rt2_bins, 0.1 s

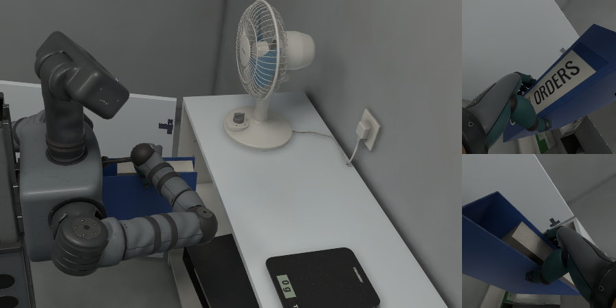R 264 271 294, 19 14 -97, 9 98 16, 67, tips 16 4 125, 20 86 126, 4 86 125, -13 87 122, -28 91 108. L 142 282 152, 97 -10 -20, -10 -99 0, 78, tips 13 -2 124, 20 -95 126, 4 -95 125, -13 -95 122, -28 -94 108. Camera 35 -902 1340, 29 73 -62, 95 -27 13

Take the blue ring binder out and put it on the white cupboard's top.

0 123 128 130 128 128 128 117 128 128 128 128 128 128 128 128 128 128 128 128 128 128 128 115 129 128 128 136 128 0 128 132 128 128 125 127 128 125 128 128 126 128 128 125 126
